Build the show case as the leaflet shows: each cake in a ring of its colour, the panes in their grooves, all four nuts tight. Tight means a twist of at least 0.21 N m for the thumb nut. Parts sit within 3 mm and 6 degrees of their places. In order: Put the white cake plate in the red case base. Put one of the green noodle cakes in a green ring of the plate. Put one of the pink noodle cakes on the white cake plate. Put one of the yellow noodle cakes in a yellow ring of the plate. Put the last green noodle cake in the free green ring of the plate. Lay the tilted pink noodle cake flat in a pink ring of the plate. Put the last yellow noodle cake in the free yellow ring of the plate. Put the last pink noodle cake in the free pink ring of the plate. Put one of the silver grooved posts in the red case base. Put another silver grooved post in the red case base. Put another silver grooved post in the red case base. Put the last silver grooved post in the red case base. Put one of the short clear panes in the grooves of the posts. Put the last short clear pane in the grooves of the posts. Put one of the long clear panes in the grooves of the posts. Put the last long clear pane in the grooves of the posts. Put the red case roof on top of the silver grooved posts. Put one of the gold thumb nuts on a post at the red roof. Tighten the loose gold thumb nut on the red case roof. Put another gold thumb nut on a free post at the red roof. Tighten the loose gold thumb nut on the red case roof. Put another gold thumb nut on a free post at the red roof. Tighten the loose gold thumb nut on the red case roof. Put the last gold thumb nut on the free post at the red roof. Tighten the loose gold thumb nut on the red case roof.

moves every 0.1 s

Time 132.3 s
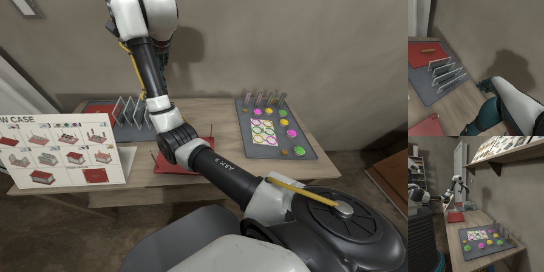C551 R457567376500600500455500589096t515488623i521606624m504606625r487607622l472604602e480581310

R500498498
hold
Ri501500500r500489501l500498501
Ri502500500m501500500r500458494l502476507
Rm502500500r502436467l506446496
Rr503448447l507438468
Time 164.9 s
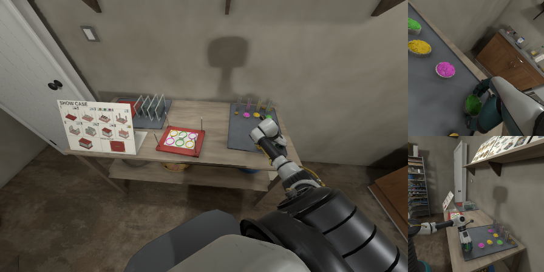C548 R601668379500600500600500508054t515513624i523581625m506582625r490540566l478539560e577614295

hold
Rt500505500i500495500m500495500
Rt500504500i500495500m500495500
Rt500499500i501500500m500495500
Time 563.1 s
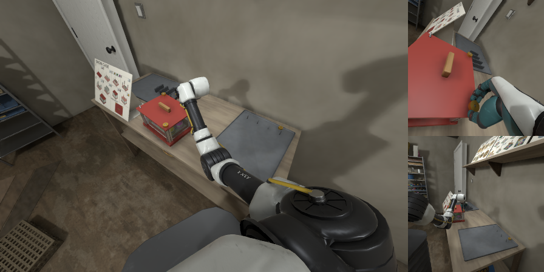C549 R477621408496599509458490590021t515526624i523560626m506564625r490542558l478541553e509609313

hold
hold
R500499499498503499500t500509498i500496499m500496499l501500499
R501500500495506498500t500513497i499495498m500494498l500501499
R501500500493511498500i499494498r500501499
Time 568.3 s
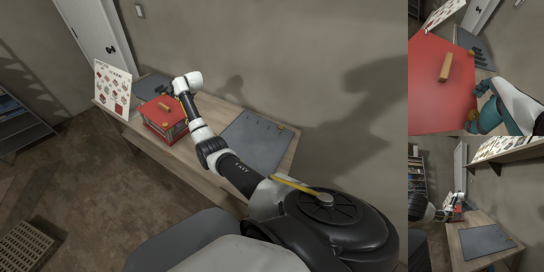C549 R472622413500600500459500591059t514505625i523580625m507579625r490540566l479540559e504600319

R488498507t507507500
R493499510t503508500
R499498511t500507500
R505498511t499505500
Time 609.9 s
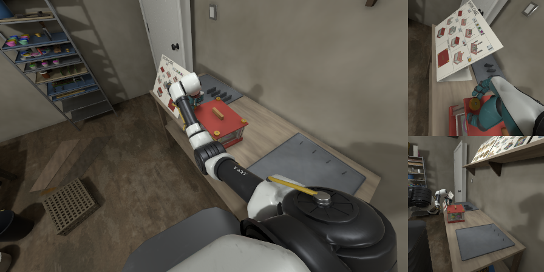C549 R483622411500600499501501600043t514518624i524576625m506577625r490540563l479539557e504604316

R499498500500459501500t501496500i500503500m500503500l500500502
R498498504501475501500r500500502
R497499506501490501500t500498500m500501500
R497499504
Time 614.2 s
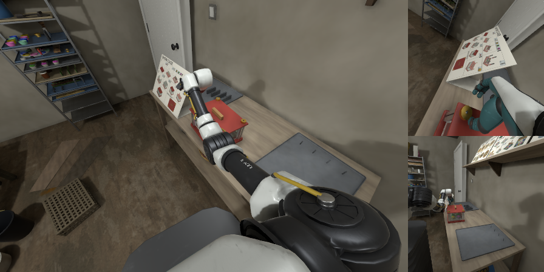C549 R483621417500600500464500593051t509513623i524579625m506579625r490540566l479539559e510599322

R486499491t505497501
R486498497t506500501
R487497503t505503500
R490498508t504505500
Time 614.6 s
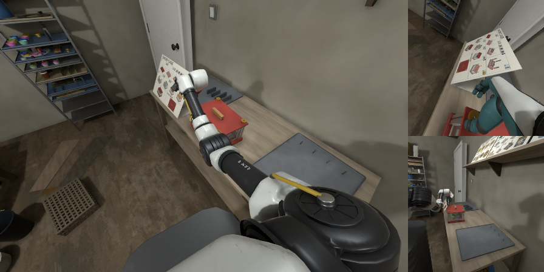C549 R478622416500600500463500593057t515507624i524579625m506579625r490540566l479539559e507598321

R494499511t502507500
R499498513t500508500
R505498511t498509500
R510497509t496508500
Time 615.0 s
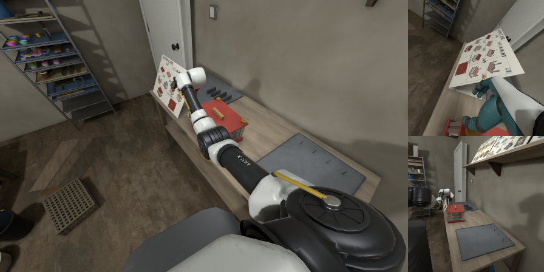C549 R477622421500600499464501593052t521513625i524579625m506579625r490540566l479539559e506592324

R514497505t493506500
R516498501t492502500
R516499495t491498500
R513500489t493494500
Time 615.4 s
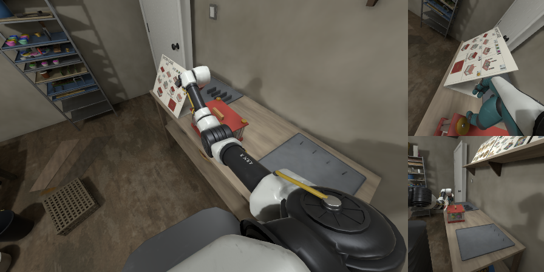C549 R482621422500600500464500593041t516523624i524579625m506579625r490540566l479539559e509593325

R507500485t495491500
R500500483t499491500
R494499484t501491500
R490499487t504493500
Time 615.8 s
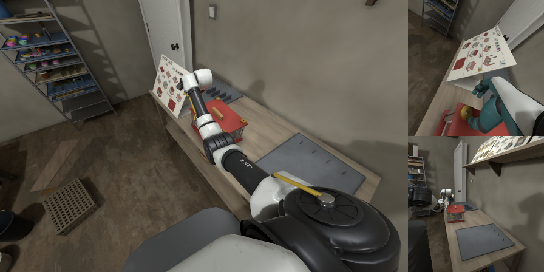C549 R483622417500600500464500593050t508514624i524579625m506579625r490540566l479539559e510599322

R487498492t506496500
R485498497t507500501
R486497503t506503501
R489497508t505506501
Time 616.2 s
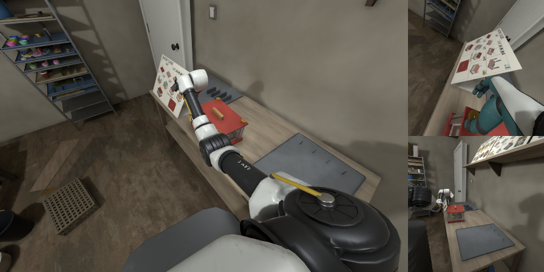C549 R478622416500600500463501593057t515507624i524579625m506579625r490540566l479539559e507598321

R495498511t502507500
R500498512t500507500
R505498511t498506500
R509498509t496505500
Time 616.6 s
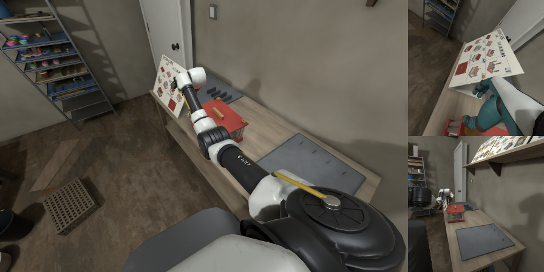C549 R477622421500600499464501593051t522513625i524579625m506579625r490540566l479539559e506592324

R514498505t493504499
R516498500t490502499
R515498494t490497500
R512499489t491493500
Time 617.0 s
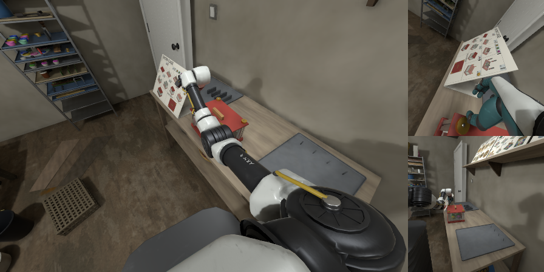C549 R482621422500600500464500593041t518523623i524579625m506579625r490540566l479539559e510593325

R507500485t494490501
R501500482t497488501
R494500484t501490501
R490499488t503493501
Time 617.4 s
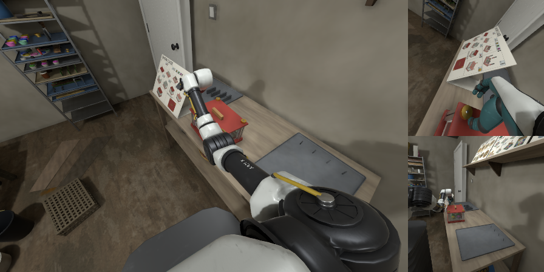C549 R483621417500600500464500593052t508512624i524579625m506579625r490540566l479539559e510599322

R487498493t505497500
R487498498t505500500
R487498504t505503500
R489498508t504506500
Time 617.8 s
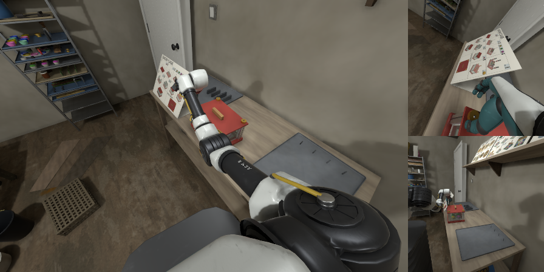C549 R478622416500600499463501593059t514506624i524579625m506579625r490540566l479539559e507598321

R494498511t503508500
R498498512t501511500
R501498509t499511500
Rt497510500
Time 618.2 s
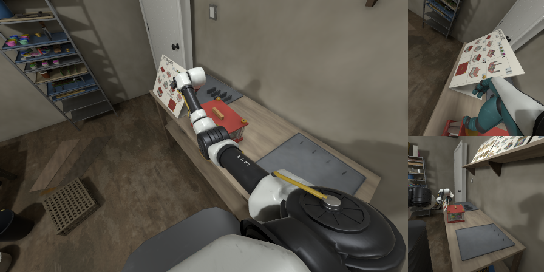C549 R476622420500600499464501593051t519514624i524579625m506579625r490540566l479539559e506592324

Rt496506500
Rt496503500
Rt495500500
R501499499t496498500
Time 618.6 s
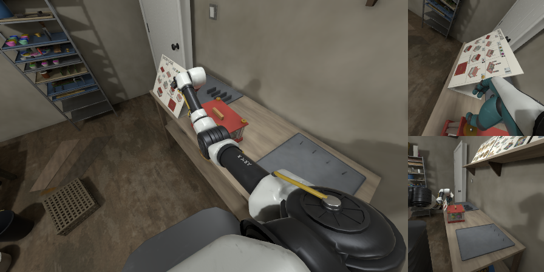C549 R477621421500600500464500593044t516520624i524579625m506579625r490540566l479539559e506592324

R503499500t496496500
R505499501t496495500
R506499502501499500500t496493500
R506499502t495492500
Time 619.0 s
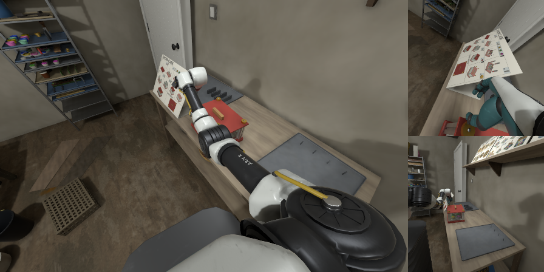C549 R478621422500600500463500593044t517520624i524579625m506579625r490540566l479539559e507592324

R507500500t495491500
R507500498t494490500
R508500497t494489500
R508500497t494487500
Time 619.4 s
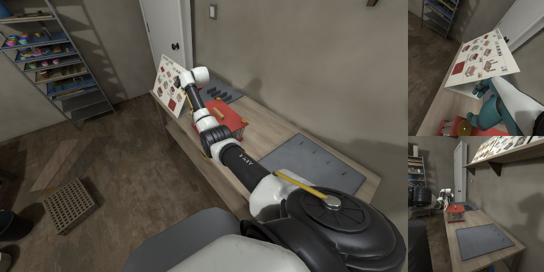C549 R481621422500600501463499593043t514521624i524579625m506579625r490540566l479539559e508592324

R508500495t495486500
R506500493t497485500
R504500492t500485500
R503500492t503488500
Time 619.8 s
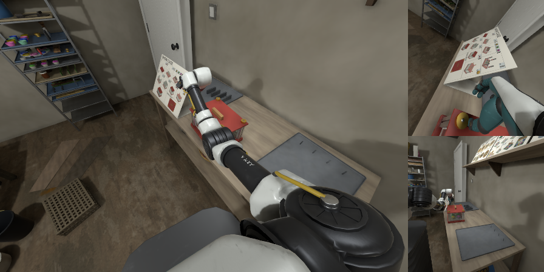C549 R483622421500600501463500593054t509510624i524579625m506579625r490540566l479539559e509594324

R502500492t505492500
R500499493t506497500
R499498493t505501501
R499498493t506503501
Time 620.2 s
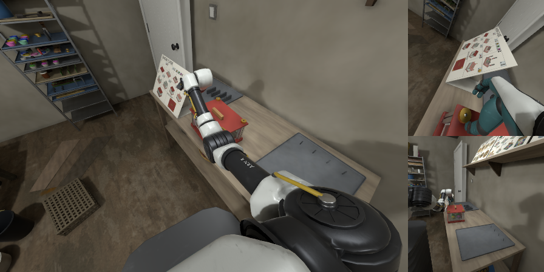C549 R483622419500600500463500593060t512505624i524579625m506579625r490540566l479539559e510597323

R499497492t505506501
R497497493t505507500
R496498494t504508500
R494498494t504508500
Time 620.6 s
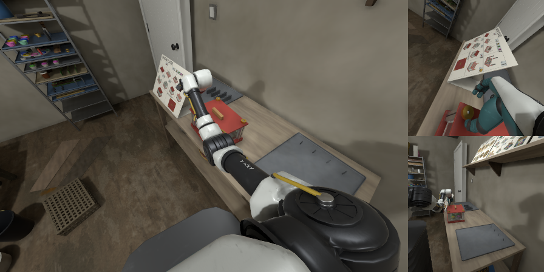C549 R483622417500600500463500593056t514508624i524579625m506579625r490540566l479539559e510599322

R494498494t505508500
R493498495t505509500
R493498498t505509500
R492498500t505510500
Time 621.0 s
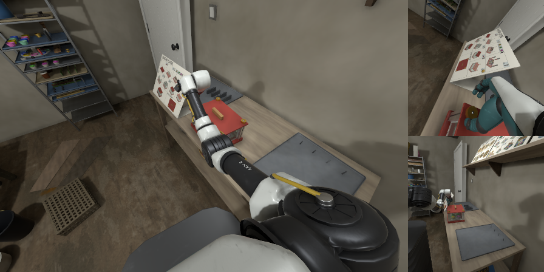C549 R481622416500600500463500593055t516510624i524579625m506579625r490540566l479539559e509600321

R492497500
R493497501t502512499
R494497502t500511499
R495497503t498510499
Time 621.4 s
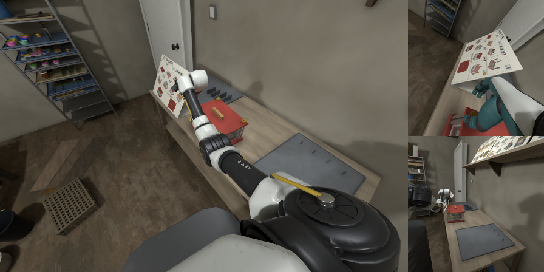C549 R478622416500600500463500593049t520515624i524579625m506579625r490540566l479539559e508599321

R496497504t497509499
R497498504t496507499
R498497505t495504499
R499498505t495501500
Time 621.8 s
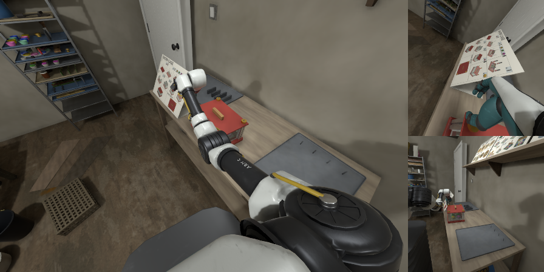C549 R477622418500600500463500593043t518521624i524579625m506579625r490540566l479539559e506596322

R501498505t495498500
R502498505t494497500
R503498506t494496500
R504498505t494495500
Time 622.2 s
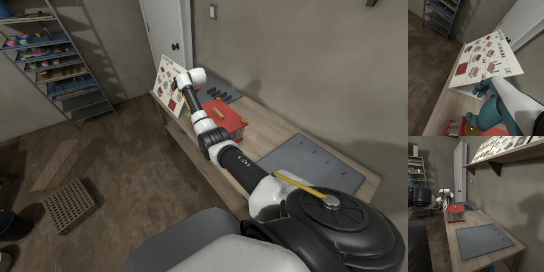C549 R477622421500600500463500593044t517520624i524579625m506579625r490540566l479539559e506594323

R505498503t494494500
R506498503t493493500
R507499502t493492500
R508499501t493491501
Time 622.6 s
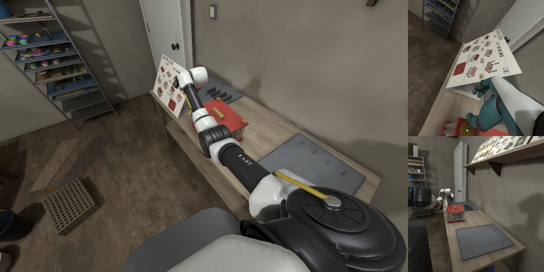C549 R478621422500600500463499593045t516520624i524579625m506579625r490540566l479539559e507592324

R508500499
R508500498t494489500
R508500496t495488500
R508500495t497487500
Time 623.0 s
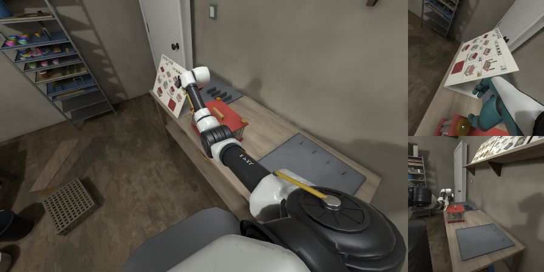C549 R481621422500600501463499593045t511520624i524579625m506579625r490540566l479539559e509593324

R506500494t499486500
R504500493t502487500
R503501492t504488500
R502500492t505493500
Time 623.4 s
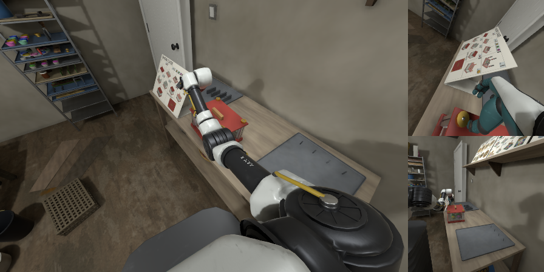C549 R483622421500600500463500593058t510506624i524579625m506579625r490540566l479539559e510595324

R501499493t507497500
R500498493t506501501
R499498493t506504501
R499498492t506505501
